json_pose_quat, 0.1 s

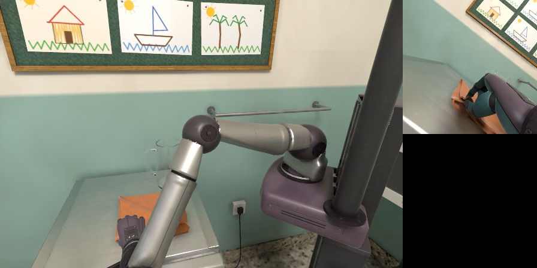R 498 370 36, 54 -39 -74, 61 -43 67, 0, tips 15 40 123, 17 53 124, 7 45 63, -10 43 56, -22 42 51. Camera 35 695 576, 47 -81 -36, -86 -51 1
{"arm": {"position": [0.498, 0.370, 0.036], "rotation": [0.318, 0.830, 0.428, 0.164], "gripper": 0.000, "thumb": [0.015, 0.040, 0.123], "index": [0.017, 0.053, 0.124], "middle": [0.007, 0.045, 0.063], "ring": [-0.010, 0.043, 0.056], "little": [-0.022, 0.042, 0.051]}}

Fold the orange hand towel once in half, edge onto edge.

{"arm": {"position": [0.497, 0.370, 0.051], "thumb": [0.016, 0.049, 0.120], "index": [0.018, 0.044, 0.121], "middle": [0.007, 0.044, 0.063], "little": [-0.022, 0.042, 0.052]}}
